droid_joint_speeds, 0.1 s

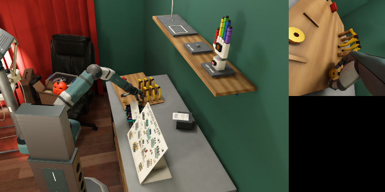R joints 42 52 86 -1 -38, 572 -467 32, -9 -41 -91, 98 -21 0, 27, tips 15 18 124, 15 76 125, 6 44 74. Torso joints 602. Base. Camera -1068 -619 1258, 81 7 -58, 8 -100 0

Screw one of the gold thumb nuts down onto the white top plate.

[0.00, 0.01, 0.00, -0.01, 0.00, 0.72, 0.000, 0.000, 0.000, 0.000, 0.000, 0.000, 0.000, 0.000, 0.000, 0.000, 0.000, 0.000, 0.00]
